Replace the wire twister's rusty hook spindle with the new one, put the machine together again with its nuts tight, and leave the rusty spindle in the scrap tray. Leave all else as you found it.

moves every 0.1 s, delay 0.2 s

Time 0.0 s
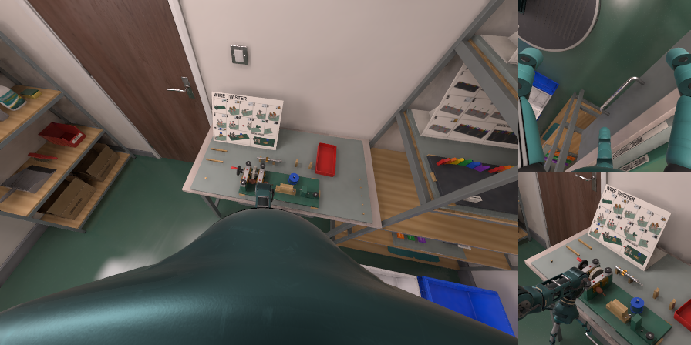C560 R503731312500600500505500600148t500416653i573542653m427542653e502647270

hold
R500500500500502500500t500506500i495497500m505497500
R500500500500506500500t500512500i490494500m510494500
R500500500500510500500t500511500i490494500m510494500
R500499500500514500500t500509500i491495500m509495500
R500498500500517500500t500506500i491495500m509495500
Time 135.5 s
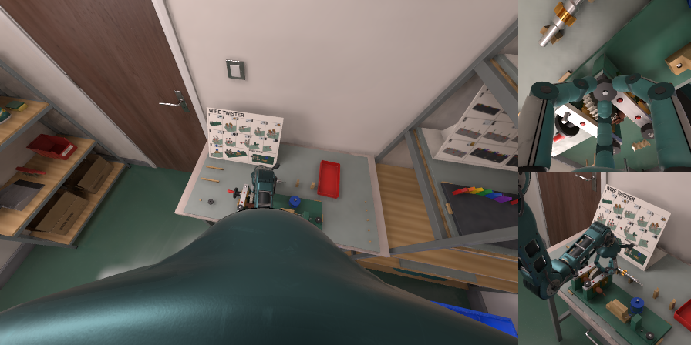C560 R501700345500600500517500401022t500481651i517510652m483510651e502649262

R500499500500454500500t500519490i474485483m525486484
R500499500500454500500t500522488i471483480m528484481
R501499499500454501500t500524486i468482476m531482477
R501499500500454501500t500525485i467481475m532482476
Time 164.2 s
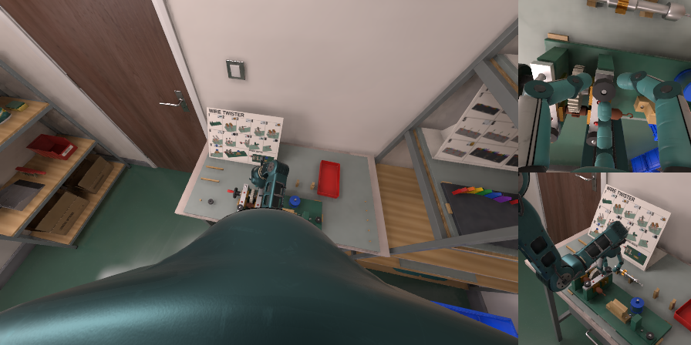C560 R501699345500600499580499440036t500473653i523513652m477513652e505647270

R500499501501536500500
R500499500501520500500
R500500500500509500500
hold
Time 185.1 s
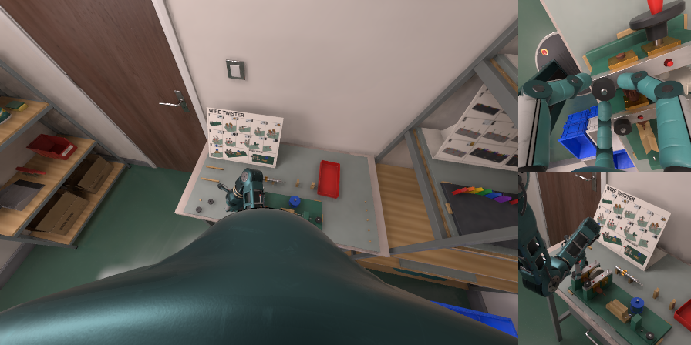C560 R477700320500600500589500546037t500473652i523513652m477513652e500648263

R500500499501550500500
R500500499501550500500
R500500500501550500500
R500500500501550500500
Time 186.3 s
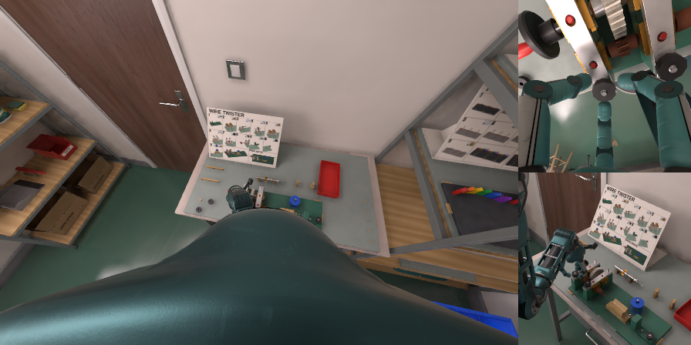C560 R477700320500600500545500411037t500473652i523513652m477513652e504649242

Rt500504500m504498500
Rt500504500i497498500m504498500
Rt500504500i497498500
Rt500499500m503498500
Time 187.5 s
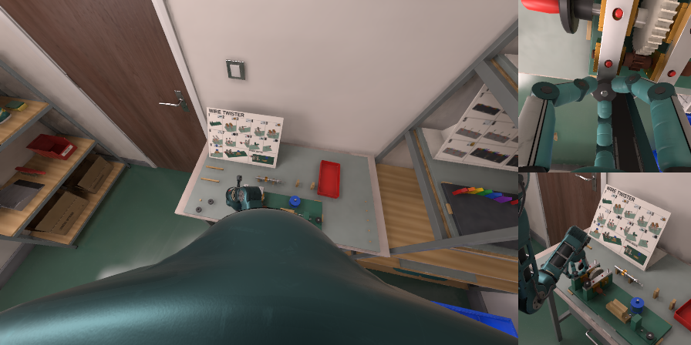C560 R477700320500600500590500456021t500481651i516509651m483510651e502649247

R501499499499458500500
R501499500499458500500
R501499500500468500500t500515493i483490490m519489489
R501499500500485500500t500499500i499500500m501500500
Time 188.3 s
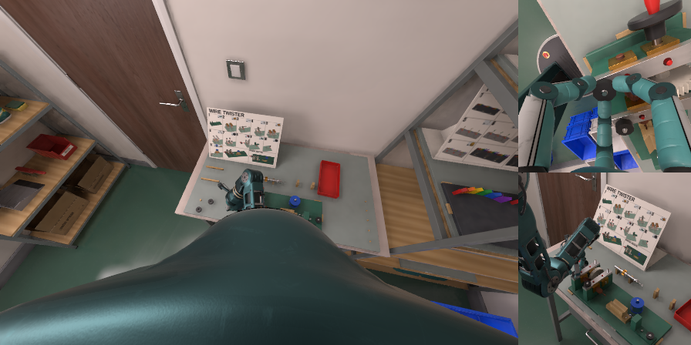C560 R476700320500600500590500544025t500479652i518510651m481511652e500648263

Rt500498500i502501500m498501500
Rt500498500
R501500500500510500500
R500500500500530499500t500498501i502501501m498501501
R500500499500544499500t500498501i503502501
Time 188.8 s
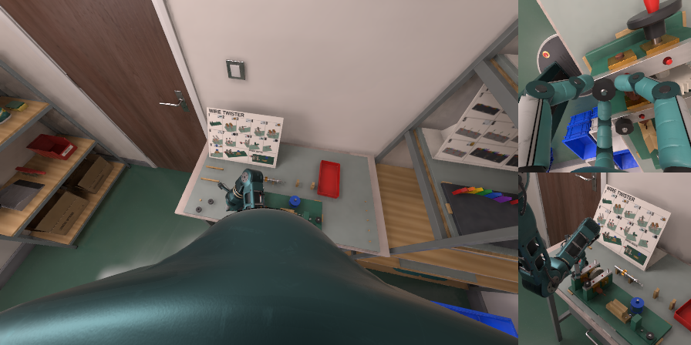C560 R477700320500600500591500542031t500476651i520511651m479512652e500648263

R500500499500549500500t500498501
R500500499501549500500
R500500500501549500500t500499500
R500500500501549500500
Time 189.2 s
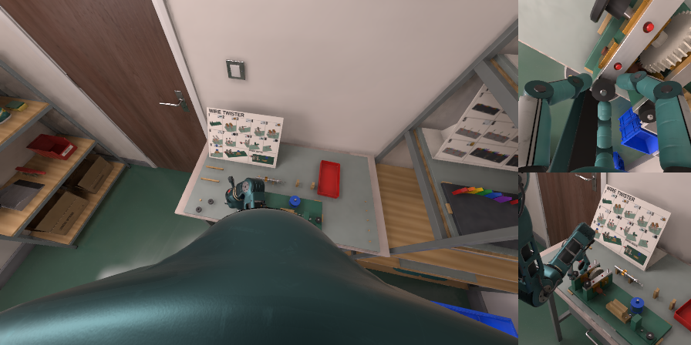C560 R477700320501600499598499479035t500474652i522513652m477513652e501649254

R499500500501549500500
R499500500501541500500
R499499500501526500500
R500500499501512500500
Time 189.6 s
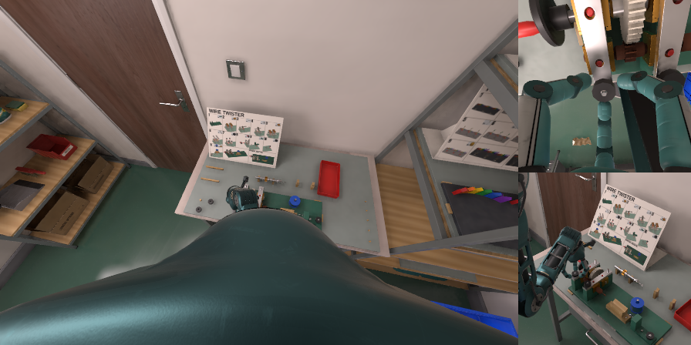C560 R477700320500600499560499420036t500473652i523513652m477513652e503649244

R500500500500504500500
hold
hold
Rt500505500i497498500m504498500
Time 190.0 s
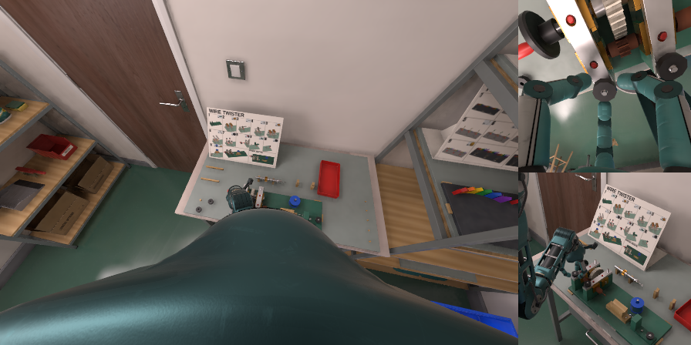C560 R477700320500600500545500411036t500473652i523513652m477513652e504649242

hold
Rt500505500m504498500
Rt500504500i497498500m504498500
Ri497498500
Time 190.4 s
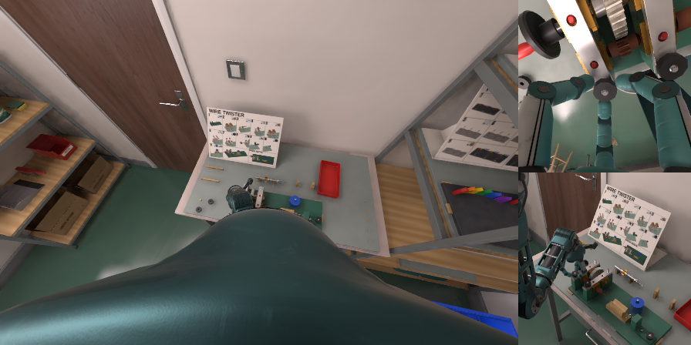C560 R477700320500600499545500411029t500478652i520512652m480511652e504649242

Rt500499500i497498501m501500500
R500500500500491500500t500513494i485492492m516491491
R500501499500474500500t500524486i473484481m530483479
R500501500500463500500t500522488i475486483m527484482
R500500500500459500500t500519491i479488487m523486486
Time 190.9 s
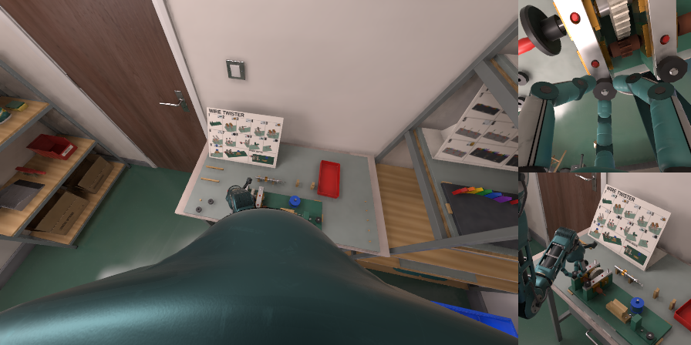C560 R477700320500600499554500416023t500480652i517510652m483510652e504649242

R500499499500458500500t500521489i475486484m528484482
R501499499500458500500t500525486i472484479m531482477
R501500500500458500500t500526485i470483478m532481476
R501500500500458500500i471483478
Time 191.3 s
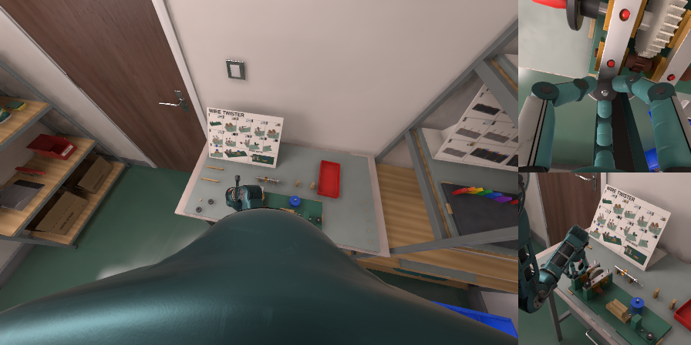C560 R476700320500600500593500462022t500481651i517510651m483510652e502649247

R501499500500459500500t500525486i471483479
R501499500499459500500
R501499500499468500500
R501499500500484500500
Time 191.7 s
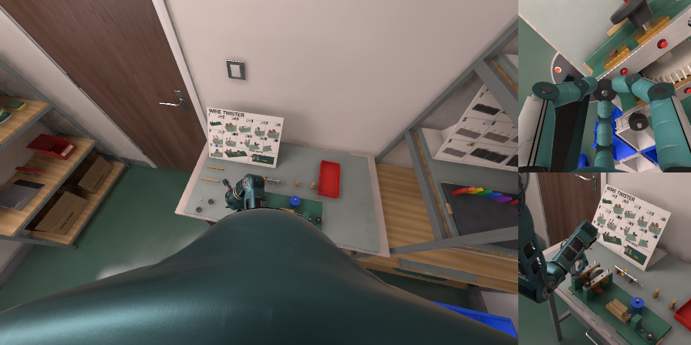C560 R476700320500600500597500524021t500481651i516509651m483510652e501649257

Rt500524486i472484479m531481477
hold
hold
Rt500513494i485491492m517490491
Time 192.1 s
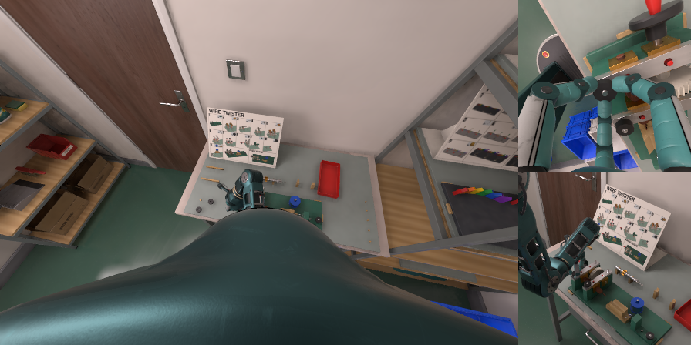C560 R476700320500600500590500545022t500481651i516509651m483510652e500648262

Rt500500501i499500500m501500500
Rt500499500i501500500m499500500
Rt500499500i501501500m499501500
Rt500499499i501501499m499501499
Rt500498499i502501499m498501499
Rt500497499i503502500m497502500
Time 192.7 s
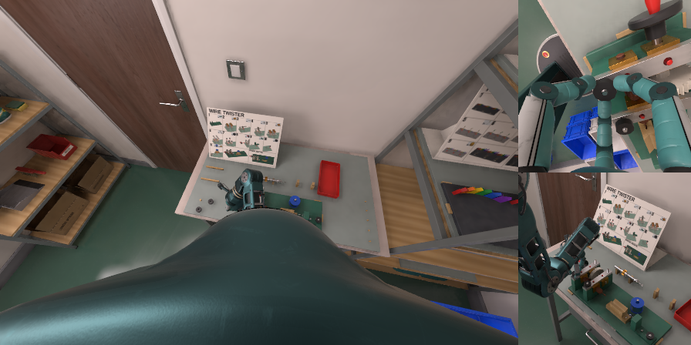C560 R476700320500600500590500544027t500478652i519511652m481511652e500648263

Ri502501500m498501500
Rm498501500
Rt500498501i501501501
R500500500500511500500i502501501m499501501
R501500500500530500500t500498501
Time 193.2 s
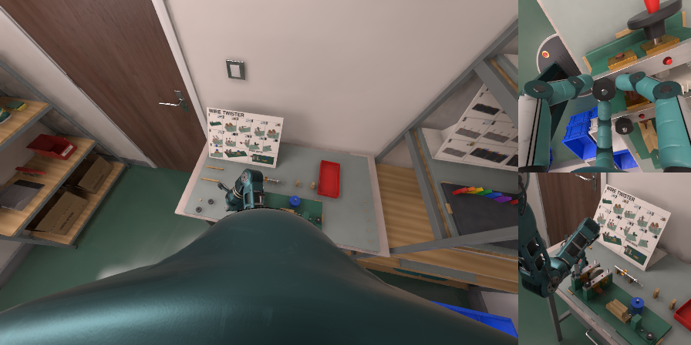C560 R477700320500600500590500544033t500475651i521512651m478513652e500648263

R501500500500544500500
R500500499500549500500
R500500499500549500500
R499500499501549500500
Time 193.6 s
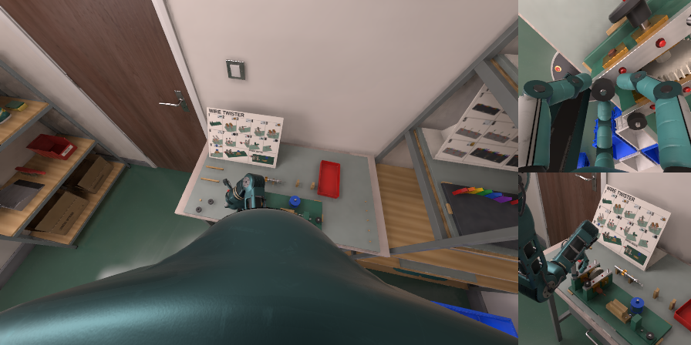C560 R477700320500600500600500507036t500473652i522513652m477513653e501649256

R499500500501549499500
R500500500501549499500
R500500500501540500500
R499499500501526500500
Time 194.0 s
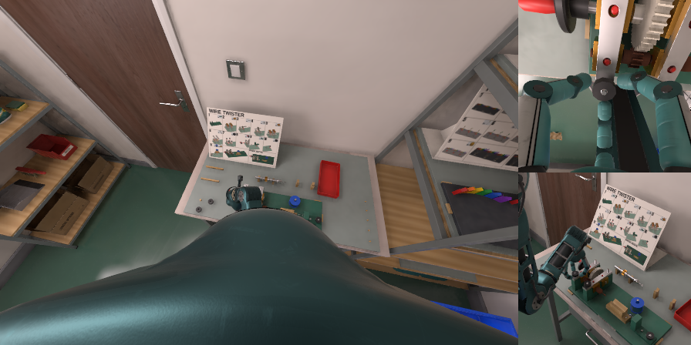C560 R477700320501600499578499438036t500473652i523513652m477513653e502649245

R499500500501513500500
hold
R500500500
hold
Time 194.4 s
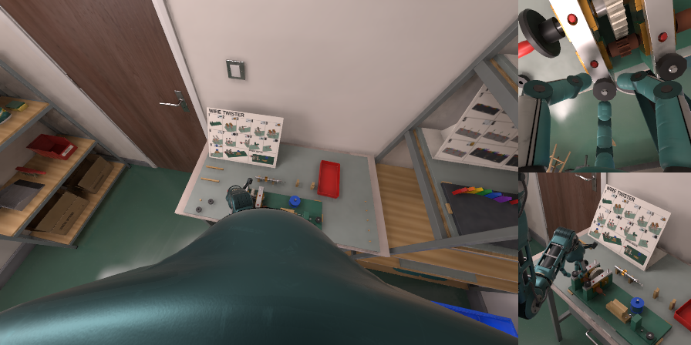C560 R477700320500600500546500411036t500473652i523513652m477513653e504649242

Rt500505500i496498500m505497500
hold
Rt500505500m505497500
Rt500504500i496498500m504498500
Rt500508496i490494495m512493494
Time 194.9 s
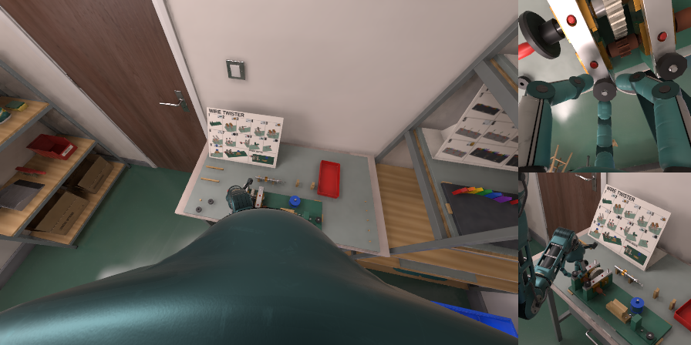C560 R477700320500600500545500411030t500477652i520512652m480511653e504649242

Rt500516492i480488488m522487487
R500500500499491500500t500519490i477487485m525486483
R501500500499475500500
R501499499500463500500i478487486m525486484
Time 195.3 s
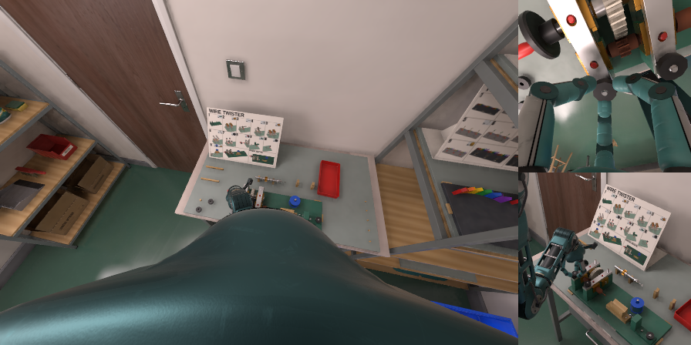C560 R477700320500600500547500412023t500480651i517510651m483510652e504649241

R501499499500458500500t500520489i476486484m527484481
R501499499500457500500t500523487i472484481m531482478
R501499499500458501500t500526485i469482477m534480474
R501499499499458500500t500527484i468481475m535480472
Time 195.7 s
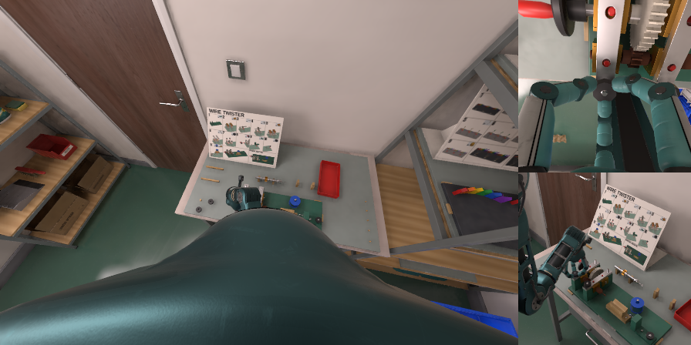C560 R477700320501600500586499448022t500481651i516509651m483510652e503649245

R501499499499458500500
R501499499499458500500
R501499500499458500500t500526484i469482476
R501499500499468500500t500514493i483490490m520489488
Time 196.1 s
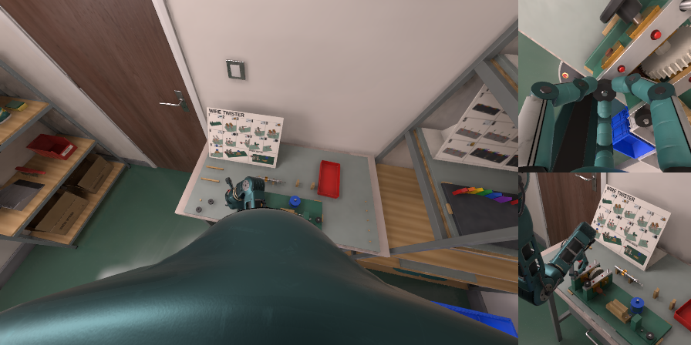C560 R477700320500600500600500509021t500481651i516509651m483510652e501649255

R502499500500484500500t500500501i499500500m501500500
Rt500499500i501500500m499500500
Rt500499500i501501500m499501500
R501500500t500499499i501501500m499501500
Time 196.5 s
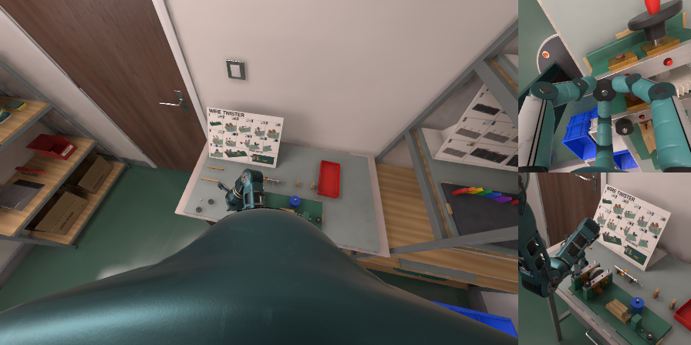C560 R477700320500600500589500545024t500479652i517510651m482511652e500648262

Rt500498499i502501499m498501499
Rt500498499i502501499
Rm498501500
hold
Ri501501501m498501501
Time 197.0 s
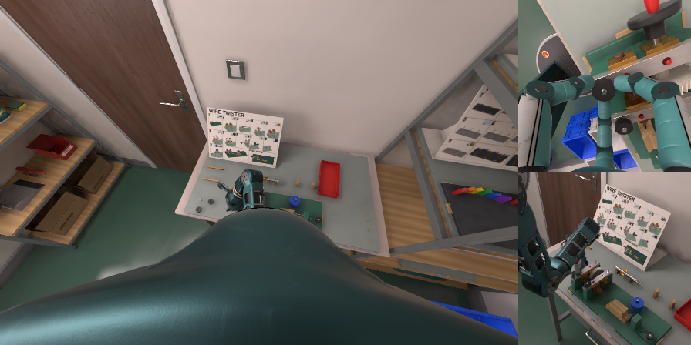C560 R477700320500600500590500544030t500476651i519511651m480512652e500648263

R500500500500511500500t500498501i502501501m498501500
R500501500500531500500i502501501
R500501500500545500500t500498501i502501501
R500500500500549500500i502501501
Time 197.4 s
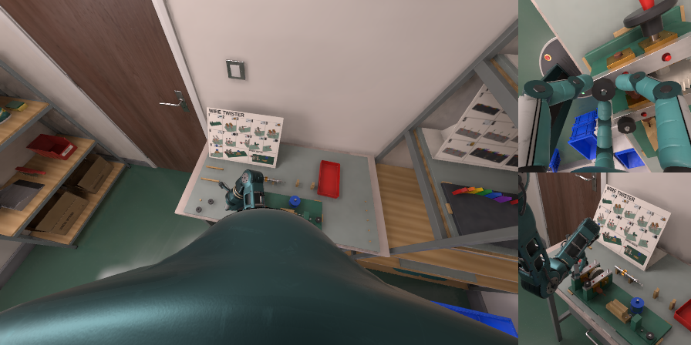C560 R477700320500600500594500533034t500475651i521512651m478513652e500649262

R500499500501549500500
R500500500501549500500
R500500500501549500500
R500500500501549499500
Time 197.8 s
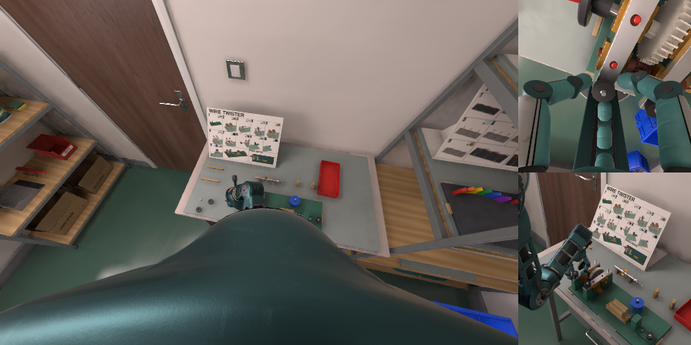C560 R477700321500600499592499462036t500474652i523513652m477513652e501649251

R499499500501540500500
R499499500501525500500
R500500499500513500500
hold
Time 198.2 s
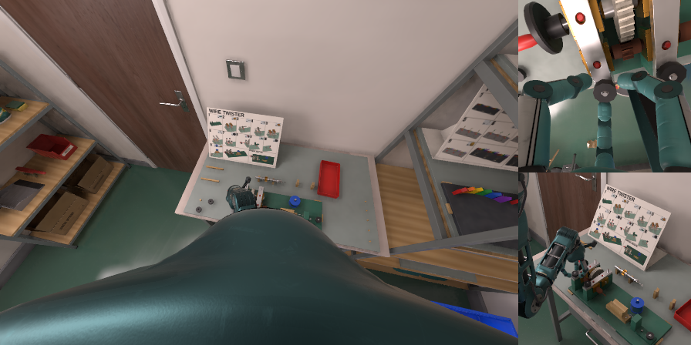C560 R477700321500600500551500414036t500474652i523513652m477513652e503649243

hold
hold
Rt500504500i496498500m504498500
hold
Rt500504500i496498500
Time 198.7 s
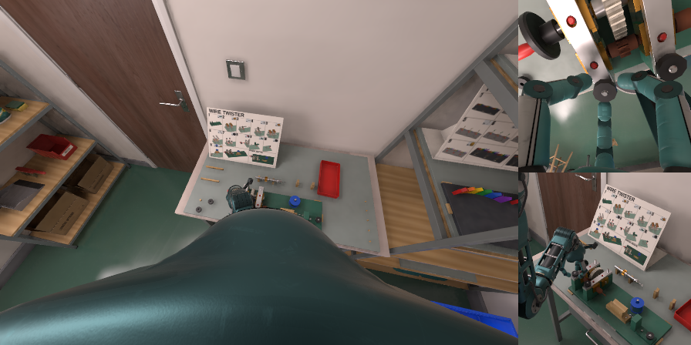C560 R477700320500600500545500411036t500474652i523513652m477513652e504649242

Rt500504500i496498500m504498500
Rt500499500i499500500m501500500
Rt500512495i484491492m516491492
Rt500521489i473485482m527484482
Rt500524487i471483479m530483479
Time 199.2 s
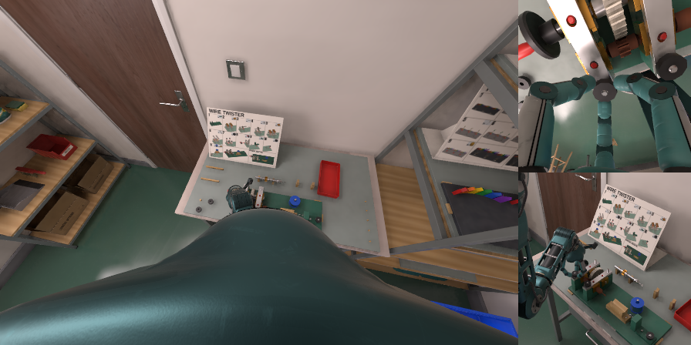C560 R477700320500600500545500411027t500478652i518511652m481511652e504649242

R500499500500491500500t500522488i473484481
R500499500500474500500t500520489i474485482
R500499499500463500500m528484481
R500499499500459500500t500522488i473484481m530483479
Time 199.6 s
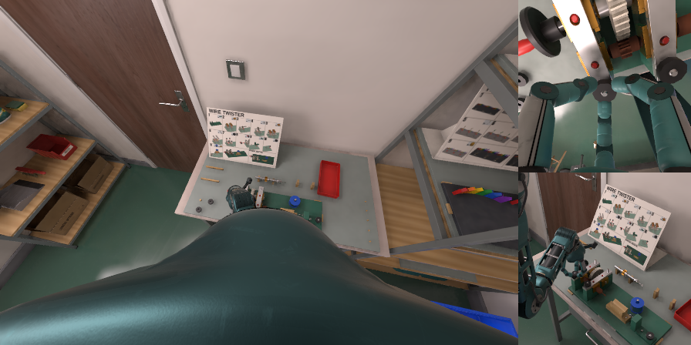C560 R477700320500600499554499416022t500481651i516509651m482510651e504649242

R500499499500458500500t500525485i469483476m533481475
R500499499500458500500t500527483i466481473m536479471
R501499499500458500500t500529482i465480471m537479469
R501499500499458500500i465480470
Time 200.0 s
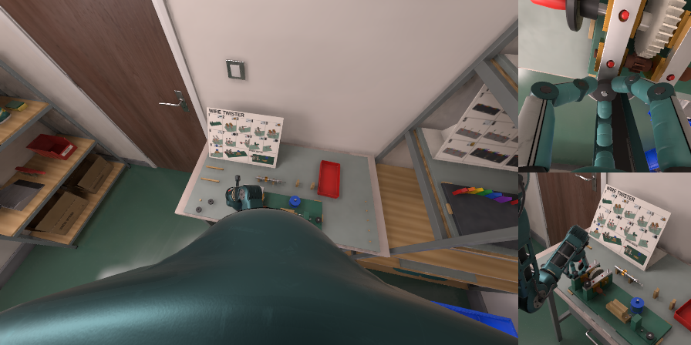C560 R477700320501600500593499462021t500481651i516509651m482510651e502649247

R502499500499458500500i465480470m538478468
R502499499499459500500
R502499499500468500500
R502499500500484500500
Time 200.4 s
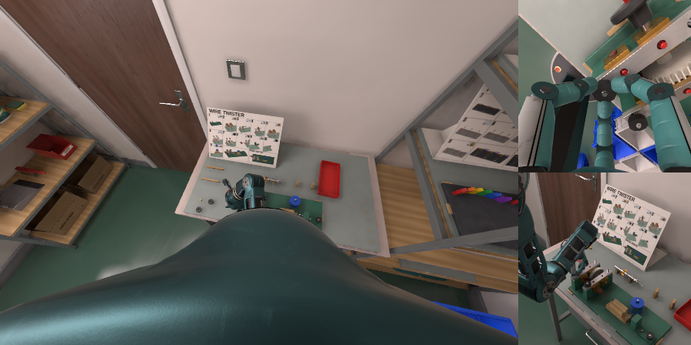C560 R477700320500600500597500524021t500482651i515509651m482510651e501649258

hold
hold
R502499500t500522487i472485480m530483478
Rt500508497i489494495m511493495
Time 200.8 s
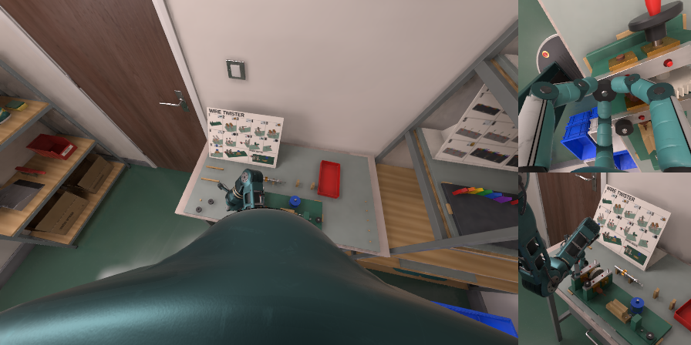C560 R476700320500600500589500545021t500482651i516509651m482510651e500648263

Rt500499500i500500501m500500501
Rt500499500i501500500m499500500
Rt500499499i501501499m499501499
Rt500499499i501501499m499501499
Rt500498499i502501499m498501499
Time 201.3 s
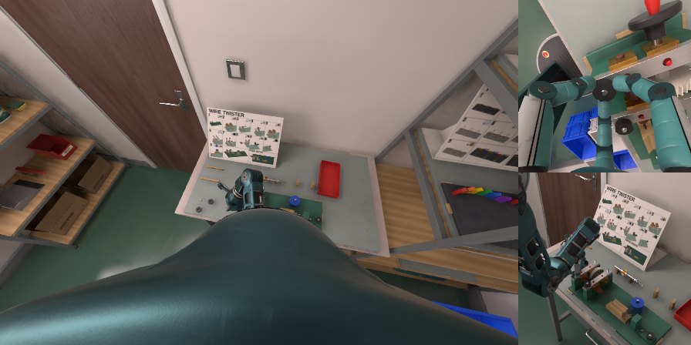C560 R476700320500600500589500545026t500479651i518510652m481511652e500648263

Rm498501500
R500500500500504500500
R500500500500521500500
R500500500500539500500
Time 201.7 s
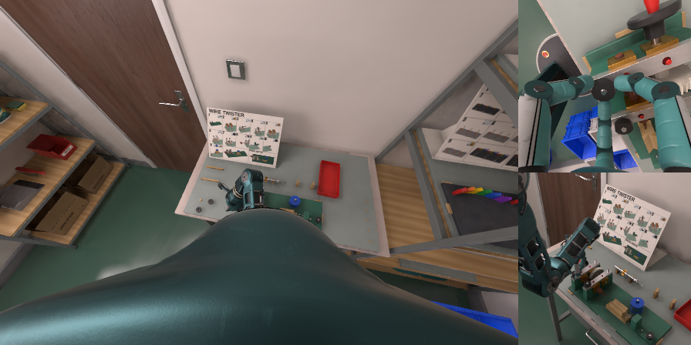C560 R477700320500600500590500544030t500476651i519511651m479512651e500648263

R500500499500547500500t500499501i502501501m499501501
R500499499500549500500t500498502i503502502
R500500499501549500500t500497502m498501501
R500500500501549499500
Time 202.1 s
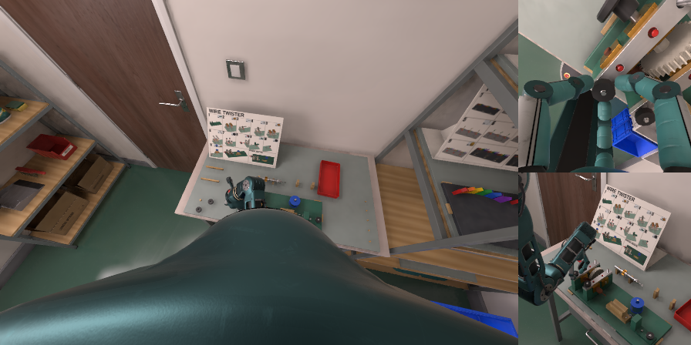C560 R477700320500600499599500488032t500476651i520512651m478513652e501649255

R500500500501549499500i501501500
R500500500501546500500
R500500500501533500500
R499499500501519500500
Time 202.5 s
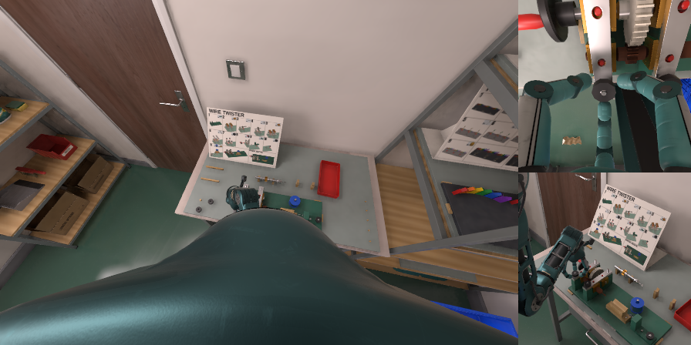C560 R477700320501600499566499425036t500474653i523513653m477513652e503649244

R499500500500508500500
R500500500500502500500
hold
Rt500503500i498499500m502499500
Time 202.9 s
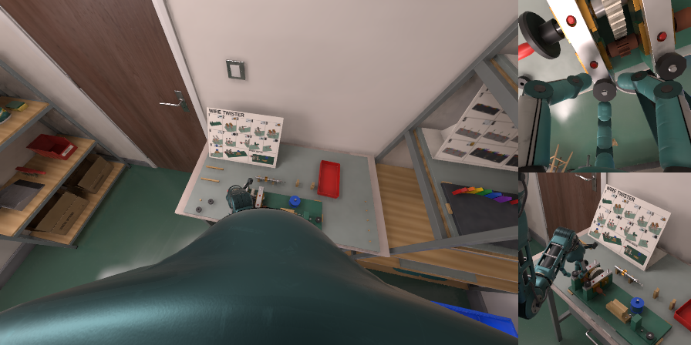C560 R477700320500600500545500411037t500473653i523513652m477513652e504649242

R500500500t500505500i496498500m504498500
Rt500505500m504497500
Rt500505500i496498500m504497500
Rt500501500i499500500m501499500
Rt500513494i484491492m516491491
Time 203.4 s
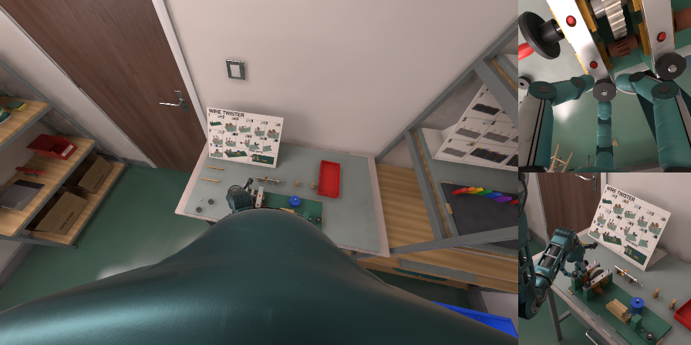C560 R477700320500600500545500411029t500478653i520512652m480512653e504649242

Rt500519490i477487486m524486485
Rt500515493i483490490m519489489
R500499500500497500500t500516492i481489489m521488488
R500499499500483500500t500519490i478487486m525486484
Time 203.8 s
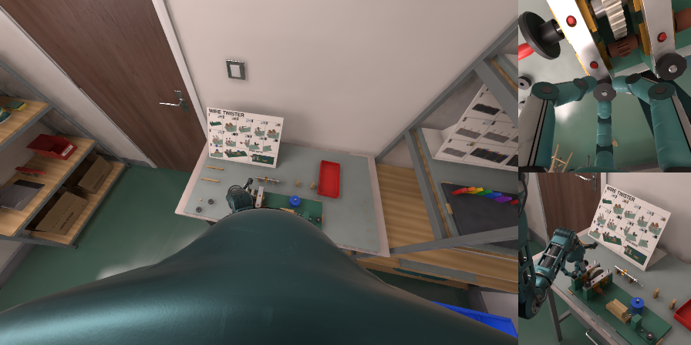C560 R477700320500600500545500411023t500481652i516510651m482510652e504649242

R500499499500467500500
R501499499500460500500t500520489i477487485m526485483
R501499499500458500500t500522487i474485482m529483480
R501499499499458500500t500525486i471484479m532481477
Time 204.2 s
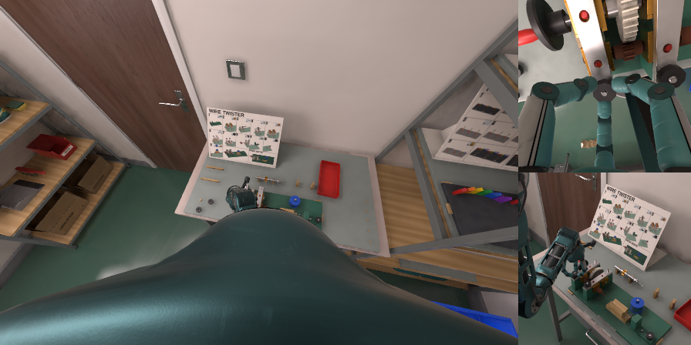C560 R477700320501600500566500425022t500481651i516509651m482510651e503649243

R501499499499458500500t500526485i470483477m533481475
R501499499499458500500t500526484i469482476m534480474
R501499499499458500500
R501499499499458500500i469483477
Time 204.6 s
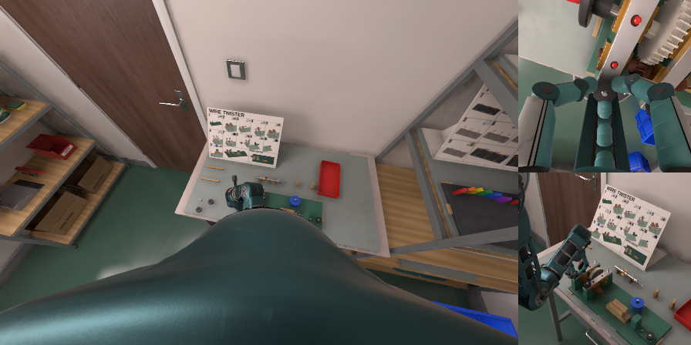C560 R477700320501600500597499477021t500482651i516509651m482510651e502649251

R502499499499461500500t500520489i476486484m527484482
R502499500499476500500t500507497i491495496m510494496
R502499500499491500500t500499500i501500500m500500501
Rt500499500m499500500
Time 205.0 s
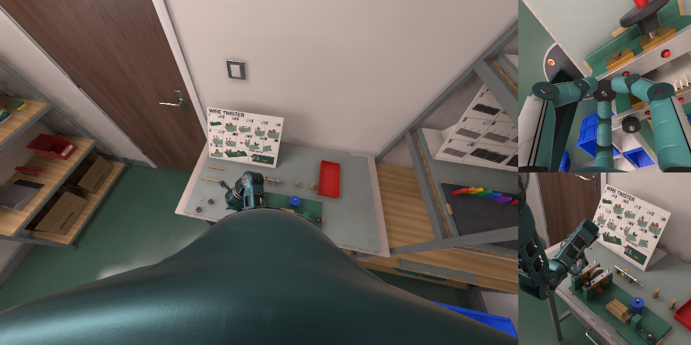C560 R476700320500600500593500537021t500482651i516509651m482510651e500649261

Rt500499499i501501499m499501499
Rt500499499i501501499m498501499
Rt500498499i502501499m497502499
Ri502501500m498501500
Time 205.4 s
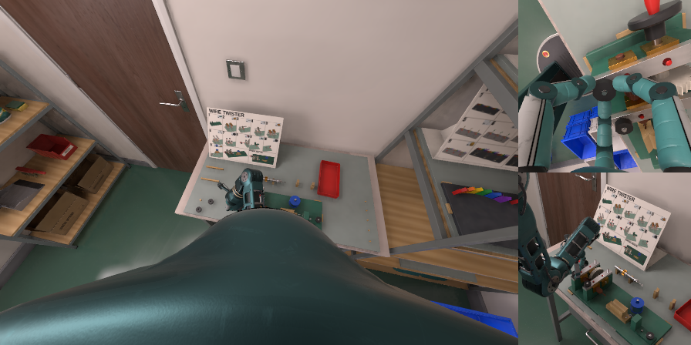C560 R476700320500600500589500545026t500478652i518510651m480511652e500648263

R500500499500504500500t500499500
R500500499500521500500
R500500500500539500500i501501501
R500500500501547500500t500498501i502501501m499500501
